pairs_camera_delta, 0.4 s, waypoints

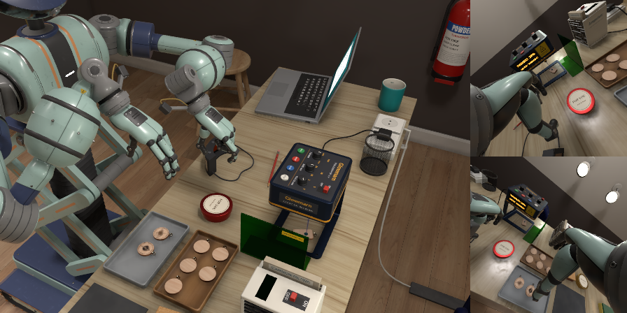R -181 8 958, -1 77 63, 89 29 -35, 96, tips 15 -12 123, 21 106 124, 4 106 125, -13 107 122. L -46 2 1145, -1 77 64, -89 -29 34, 39, tips 15 -10 115, 15 -83 116, 6 -44 74, -10 -40 66. Camera 862, 0 -77 -63

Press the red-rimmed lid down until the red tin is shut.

done
